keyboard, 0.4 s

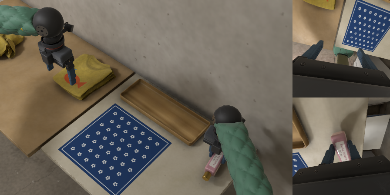R 236 1108 709, 0 100 0, 82 0 -58, 38. L -293 871 885, 0 100 0, 78 0 -63, 100. Camera 1156, -1 75 67, 100 1 0

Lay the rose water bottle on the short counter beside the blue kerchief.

R> a44 r41 w8 e16 x38 L> d10 f27 w23 q14 x70
